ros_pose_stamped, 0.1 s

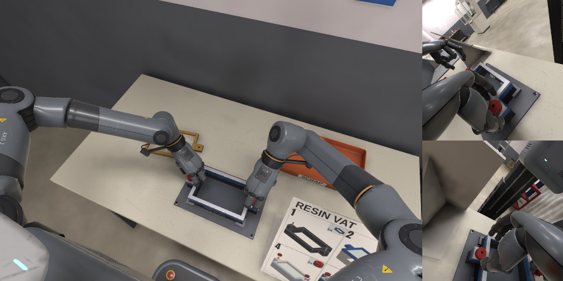R 442 -178 992, 0 0 -100, -96 27 0, 47, tips 17 15 124, 26 78 125, 6 78 125, -13 40 67. L 444 63 940, 0 0 -100, 29 96 0, 46, tips 17 -15 123, 26 -78 125, 6 -78 125, -13 -40 67. Base. Camera 156 -164 1699, 50 24 -83, 39 -92 -3
right_pose: {position: {x: 0.4420, y: -0.1779, z: 0.9921}, orientation: {x: 0.602, y: -0.798, z: 0.002, w: 0.000}}
right_gripper: {position: 0.0467}
right_thumb: {thumb_x: 0.0167, thumb_y: 0.0149, thumb_z: 0.1237}
right_index: {index_x: 0.0264, index_y: 0.0782, index_z: 0.1250}
right_middle: {middle_x: 0.0056, middle_y: 0.0781, middle_z: 0.1246}
right_ring: {ring_x: -0.0131, ring_y: 0.0400, ring_z: 0.0667}
left_pose: {position: {x: 0.4439, y: 0.0627, z: 0.9405}, orientation: {x: -0.149, y: -0.989, z: 0.000, w: 0.001}}
left_gripper: {position: 0.0460}
left_thumb: {thumb_x: 0.0167, thumb_y: -0.0155, thumb_z: 0.1232}
left_index: {index_x: 0.0263, index_y: -0.0778, index_z: 0.1250}
left_middle: {middle_x: 0.0056, middle_y: -0.0781, middle_z: 0.1250}
left_ring: {ring_x: -0.0131, ring_y: -0.0400, ring_z: 0.0666}
base: {forward: 0.0000, left: 0.0000, turn_left: 0.000}

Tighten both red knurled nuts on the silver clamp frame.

right_pose: {position: {x: 0.4408, y: -0.1778, z: 0.9922}, orientation: {x: 0.603, y: -0.798, z: 0.002, w: 0.000}}
right_gripper: {position: 0.0468}
right_thumb: {thumb_x: 0.0169, thumb_y: 0.0152, thumb_z: 0.1237}
right_index: {index_x: 0.0266, index_y: 0.0783, index_z: 0.1250}
right_middle: {middle_x: 0.0056, middle_y: 0.0782, middle_z: 0.1242}
right_ring: {ring_x: -0.0133, ring_y: 0.0401, ring_z: 0.0663}
left_pose: {position: {x: 0.4432, y: 0.0635, z: 0.9402}, orientation: {x: -0.150, y: -0.989, z: 0.001, w: 0.000}}
left_gripper: {position: 0.0462}
left_thumb: {thumb_x: 0.0169, thumb_y: -0.0153, thumb_z: 0.1235}
left_index: {index_x: 0.0264, index_y: -0.0786, index_z: 0.1247}
left_middle: {middle_x: 0.0056, middle_y: -0.0780, middle_z: 0.1250}
left_ring: {ring_x: -0.0132, ring_y: -0.0402, ring_z: 0.0660}
